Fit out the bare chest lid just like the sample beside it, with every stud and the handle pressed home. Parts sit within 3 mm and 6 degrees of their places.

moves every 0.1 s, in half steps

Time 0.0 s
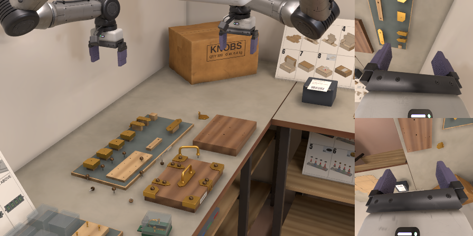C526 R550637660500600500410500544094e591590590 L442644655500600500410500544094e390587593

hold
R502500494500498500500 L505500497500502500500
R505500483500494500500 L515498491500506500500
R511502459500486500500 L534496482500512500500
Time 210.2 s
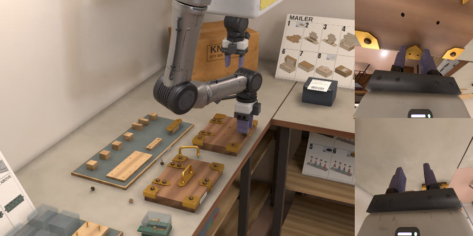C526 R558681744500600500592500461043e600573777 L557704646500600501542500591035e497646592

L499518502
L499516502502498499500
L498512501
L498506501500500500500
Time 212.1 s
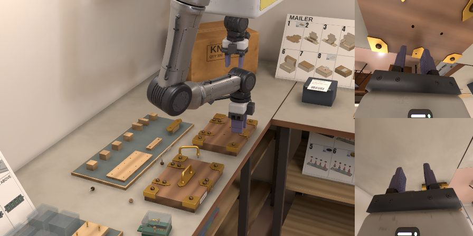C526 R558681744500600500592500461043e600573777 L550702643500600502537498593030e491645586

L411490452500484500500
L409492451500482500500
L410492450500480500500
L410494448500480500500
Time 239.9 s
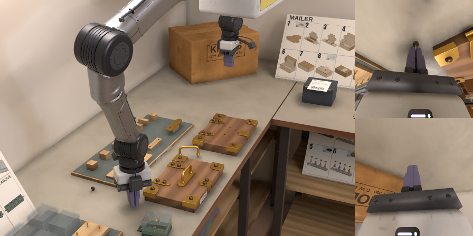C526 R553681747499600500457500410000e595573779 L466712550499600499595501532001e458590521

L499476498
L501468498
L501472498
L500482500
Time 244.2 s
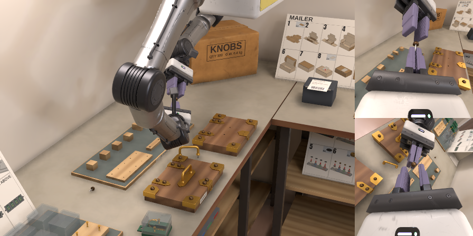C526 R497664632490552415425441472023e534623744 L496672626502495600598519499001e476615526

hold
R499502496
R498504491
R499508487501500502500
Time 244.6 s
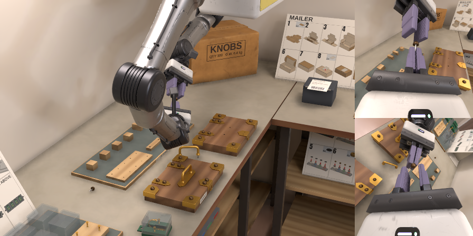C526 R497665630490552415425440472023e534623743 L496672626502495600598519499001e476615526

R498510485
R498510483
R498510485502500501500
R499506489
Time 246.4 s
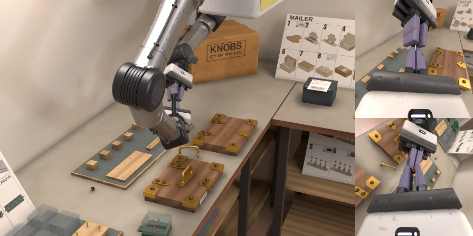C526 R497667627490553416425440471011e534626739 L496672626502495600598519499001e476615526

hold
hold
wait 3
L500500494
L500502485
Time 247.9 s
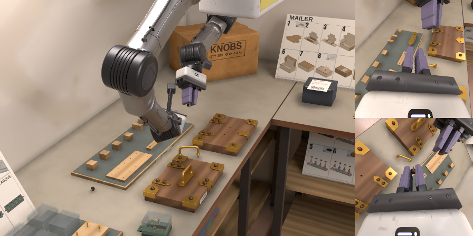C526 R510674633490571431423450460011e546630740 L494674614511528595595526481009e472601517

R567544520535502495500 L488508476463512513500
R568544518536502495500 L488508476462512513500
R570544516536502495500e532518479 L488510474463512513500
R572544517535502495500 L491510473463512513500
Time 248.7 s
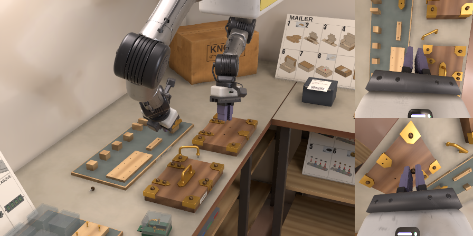C526 R541693641496597476419483445011e562638731 L489678603515576564583525451009e480593509

R567540522533500494500 L485508471463510513500
R561538520530500495500 L487506472463512513500
R542526513523502498500 L489506472463512513500
R527516509515502498500 L487508472463512513500
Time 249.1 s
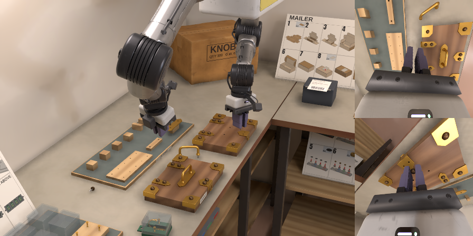C526 R553700645499600497418497443011e568641726 L486679596511591540576518438009e481594509

L486508474463510513500
R502502501 L487506472463510513500
L487504472464510511500
L486502474466510510500
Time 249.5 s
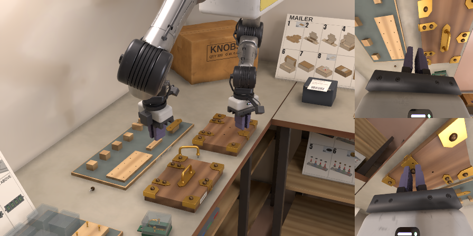C526 R555701646500600500418500443011e569641725 L483681590504599514570507429009e481598511

L491502481475508508500
L495502488484506506500
R500500500
L499500498
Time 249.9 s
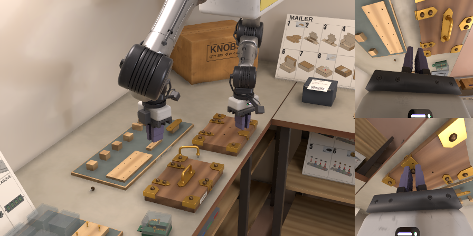C526 R555701646500600500418500443011e569641725 L482681587500600501567500425009e481601513

L498500499498500499500
hold
hold
R502504501504500499500
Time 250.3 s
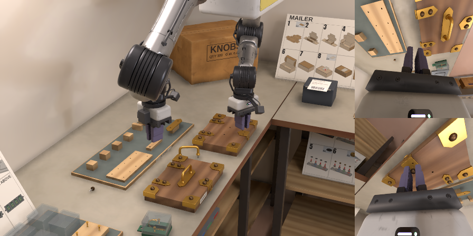C526 R554701646500600500418500443011e569641725 L481681587501600500567499425009e481601513

R502508501506500500500
R502514499506500500500
R502518501506500502500
R502514501504500501500
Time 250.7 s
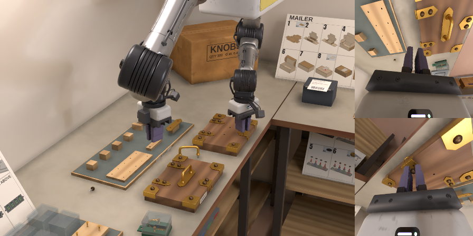C526 R555704646500600504418502443011e569642723 L481681587501600500567499425009e481601513

R500506500
R499502502
R499502502
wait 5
R499502502
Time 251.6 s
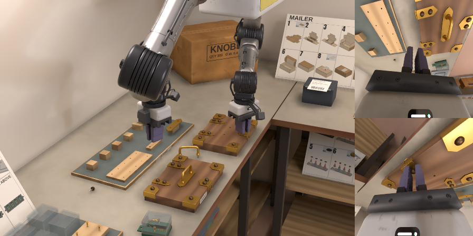C526 R555705646500600505418502443011e569642723 L481681587501600500567499425009e481601513

R499504502
R499506502e492498500
R499508502
R499508502
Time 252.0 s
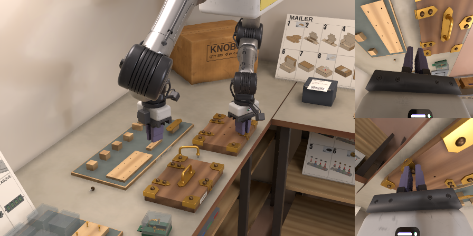C526 R555706646500600504418502443011e568642723 L481681587501600500567499425009e481601513

R499506502
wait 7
R499504502
R498506501
hold
R498506501500500500515
R498506501500500500505
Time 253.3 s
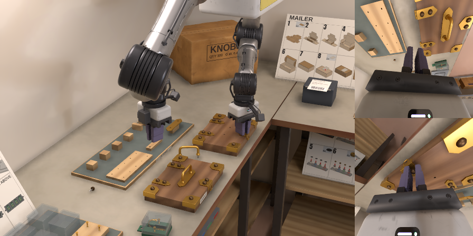C526 R555706646500600504418502443011e568642722 L481681587501600500567499425009e481601513

hold
hold
hold
R502496499
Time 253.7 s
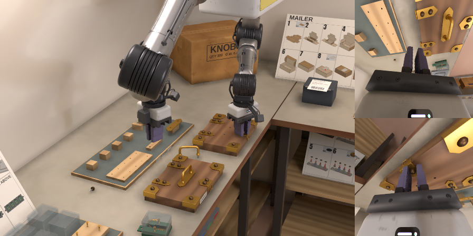C526 R554707646500600505418503443016e568642722 L481681587501600500567499425009e481601513

R502492499
R500488500496500501500
R500486500494500500500
R500488500494500500500
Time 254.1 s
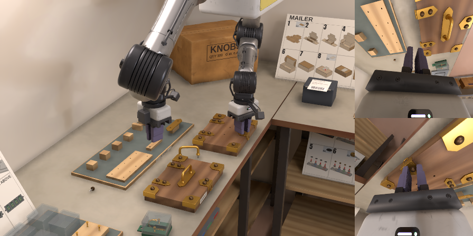C526 R555705646500600502418501443016e569642724 L481681587501600500567499425009e481601513

R500492500496500499500
R500496500498500499500
hold
hold
R500500500500500500484
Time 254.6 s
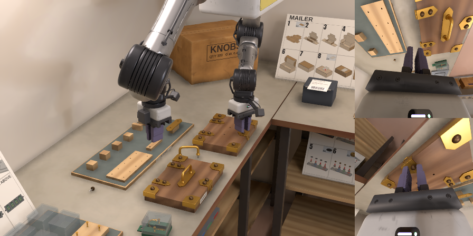C526 R555704646500600500418500443016e569641725 L481681587501600500567499425009e481601513

R500500500
hold
hold
hold
hold
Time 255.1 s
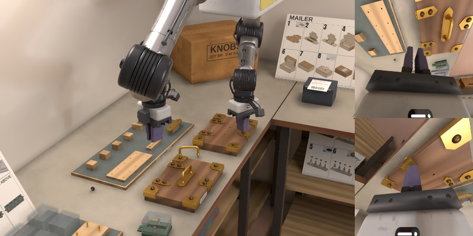C526 R555704646500600500418500443000e569641725 L481681587501600500567499425009e481601513

hold
R500504500
R500508500
R500512500
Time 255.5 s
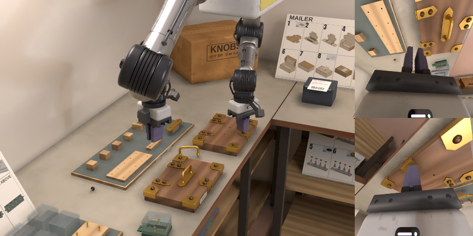C526 R555704646500600500418500443000e569641725 L481681587501600500567499425009e481601513

R498518499
R500520500
R500516500
hold
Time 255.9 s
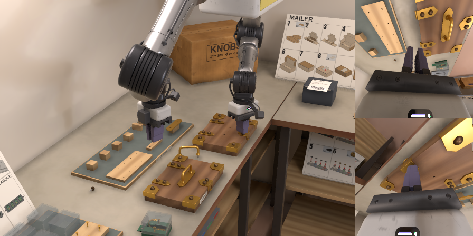C526 R555706646500600500418500443000e569642724 L481681588501600500567499425009e481601513

R500516500 L501498498
hold
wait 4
R500508500 L489506493500498500508
R501498502e495500505 L474512487500496500500
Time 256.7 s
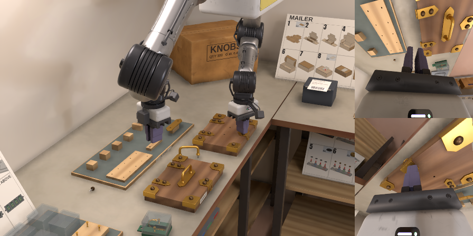C526 R555705646500600500418500443000e569642724 L480682587501600500567499426009e480601513

R502482507500498500500e495496513 L452524477500492500500
R503464519500496500500e500490525 L433534470500488500500
R507462545500492500500e504478547 L420542465500486500500
R510470571500488500500e507464568 L414544465500486500500
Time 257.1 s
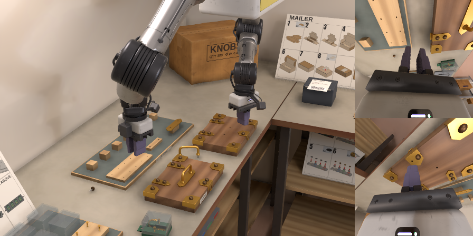C526 R556699652500600500420500440000e569639730 L465690580501600500574499432017e477599513

R515476591500484500500e511452584 L412544465500486500500
R520478598500482500500e516444589 L412546465501486502500
R521480601500482500500e522436590 L411546462499486502500
R521480603500482500500e525428587 L413542463500486500500
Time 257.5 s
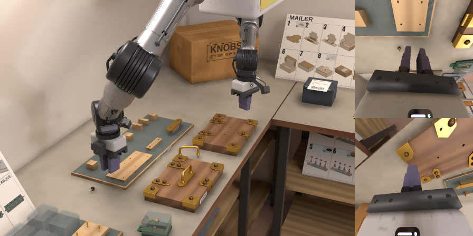C526 R560694673500600499429500430000e572628749 L446699572501600500580499440017e474600515

R520480605502482501500e528422582 L416540464500486500500
R519482602502482501500e530418576 L428538467500488500500
R521482603500482500500e536412569 L450530477500490500500
R520482605500482500500e543406563 L469518486499494502500
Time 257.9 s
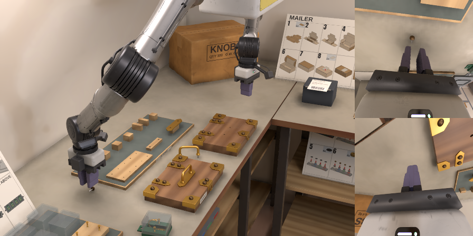C526 R564690695499600500439500421000e579610765 L433706566501600500585499447017e472605520

R522478605501482498500e547402556 L485508494
R523478603500482500500e561402543
R520478605500482500500e570402531
R520478605500482500500 L502500501
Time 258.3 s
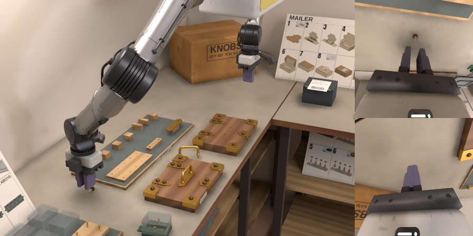C526 R569685718500600500450500413000e592589775 L432707566500600500585500448017e472605521

R517478600500482500500
R515480591500484500500
R513486568500488500500
R507492543500492500500
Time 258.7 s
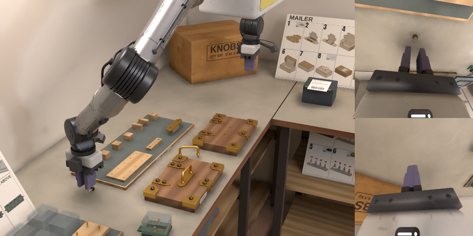C526 R572681734500600499459499409000e603573776 L432707566500600500585500448017e472605521

R503498519
hold
hold
hold
L500506500
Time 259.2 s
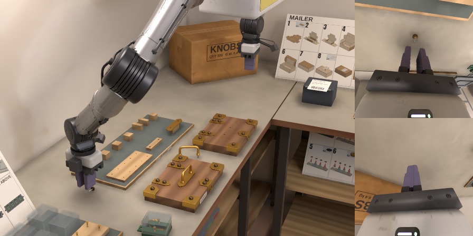C526 R572681736500600499460499408000e604571776 L432707566500600500585500448017e472605521

L500512500500498500500
L498520501
L498526501
L499526502
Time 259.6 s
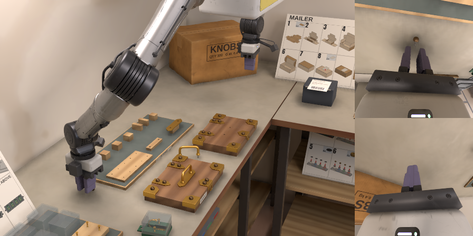C526 R572681736500600500460500408000e604571776 L431711566500600500586500448017e472608523

L500522500
L500514500
L500508500
hold
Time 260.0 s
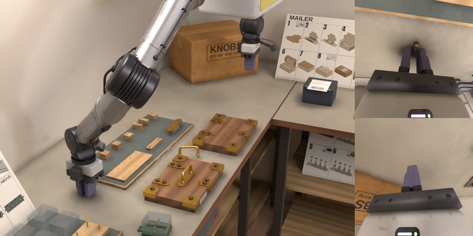C526 R572681736500600500460500408000e604571776 L432714566500600500586500448017e473611524

hold
L500500500501500498483
hold
L500500500500500500500
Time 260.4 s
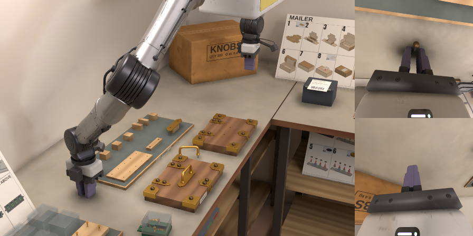C526 R572681736500600500460500408000e604571776 L431714566501600500586499448012e472611525

L500500500
hold
hold
hold
hold
